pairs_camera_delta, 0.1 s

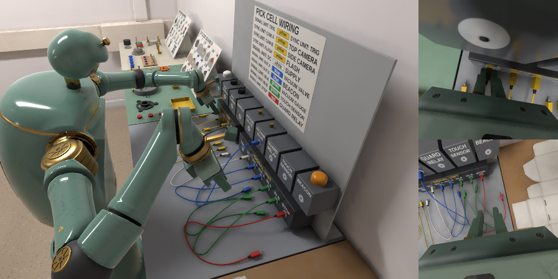R 35 104 686, 48 62 62, 28 56 -78, 22. L 33 -140 1370, 48 62 62, 28 56 -78, 12. Camera 742, 0 -81 -58

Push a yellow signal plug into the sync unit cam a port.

R: position x=+0 y=+0 z=+0 | L: position x=-2 y=+0 z=-1 rotation rx=+0.0 ry=-0.1 rz=+0.0 grip=+15
